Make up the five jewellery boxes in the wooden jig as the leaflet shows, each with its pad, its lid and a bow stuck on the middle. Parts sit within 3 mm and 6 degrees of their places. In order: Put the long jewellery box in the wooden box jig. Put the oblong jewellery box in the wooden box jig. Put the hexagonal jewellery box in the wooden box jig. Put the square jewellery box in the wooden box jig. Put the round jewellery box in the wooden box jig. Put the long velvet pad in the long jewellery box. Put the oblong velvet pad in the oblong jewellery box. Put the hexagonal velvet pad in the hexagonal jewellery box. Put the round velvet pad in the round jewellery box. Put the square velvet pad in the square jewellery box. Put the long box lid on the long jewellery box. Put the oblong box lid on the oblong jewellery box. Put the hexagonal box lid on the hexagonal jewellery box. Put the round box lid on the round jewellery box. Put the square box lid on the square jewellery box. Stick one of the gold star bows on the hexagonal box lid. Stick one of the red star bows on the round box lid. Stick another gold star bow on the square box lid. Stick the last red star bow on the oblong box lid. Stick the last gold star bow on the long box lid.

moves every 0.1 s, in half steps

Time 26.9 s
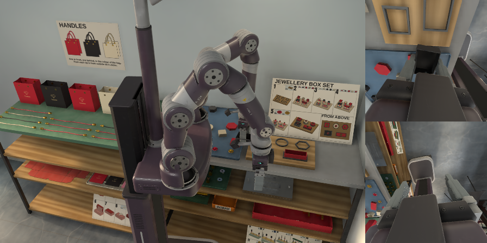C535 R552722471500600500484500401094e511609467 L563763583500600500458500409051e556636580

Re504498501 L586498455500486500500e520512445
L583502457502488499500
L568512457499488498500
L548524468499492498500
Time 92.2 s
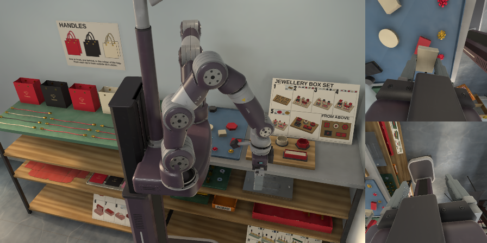C535 R552722471500600500484500401094e510610467 L502760607499600501446500416047e503633614

L586500455499492496500
L590498458499492498500
L590498458499492498500
L590500458499492496500
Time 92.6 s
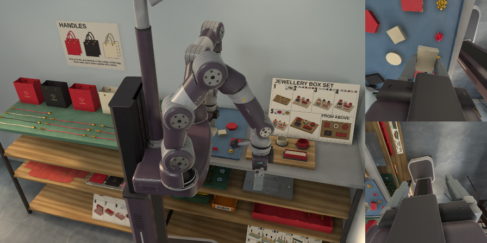C535 R552722471500600500484500401094e510610467 L521759598498600500451499413047e527633606

L589500457499492496500
L590498458499492498500
L590498460499492498500
L591498462499492496500
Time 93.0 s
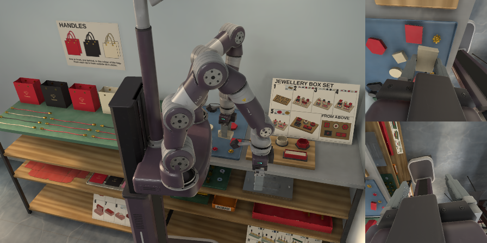C535 R552722471500600500484500401094e510610467 L541759590499600501457500410047e544632591

L593498462499492496500
L590496460499492498500
Re500498500 L588496461497492499500e526504445
Re500498500 L588498461499492498500e517510448
